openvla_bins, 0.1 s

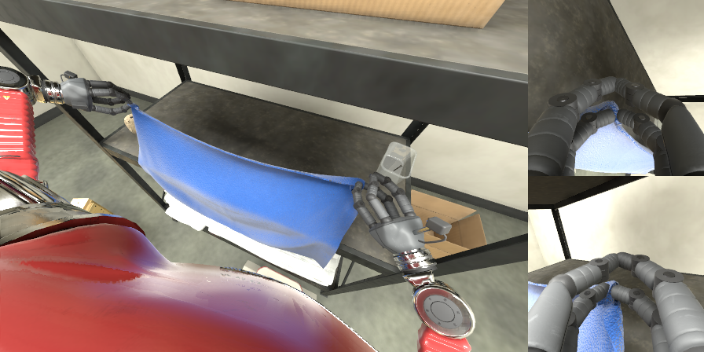R 245 17 422, -21 -85 48, 97 -12 23, 0, tips 18 -2 147, 18 6 149, -18 1 143, -18 -14 149. L -467 -259 622, 71 -16 68, 55 -48 -68, 0, tips 18 4 146, 18 -5 148, -18 -8 143, -18 8 145. Head 25 54. Camera 1437, 0 -58 -81

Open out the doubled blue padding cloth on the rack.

131 123 132 126 135 132 0 128 128 128 128 128 128 128 128 128 128 128 128 132 123 131 130 126 128 0 128 128 128 128 128 128 128 128 128 128 128 128 128 128
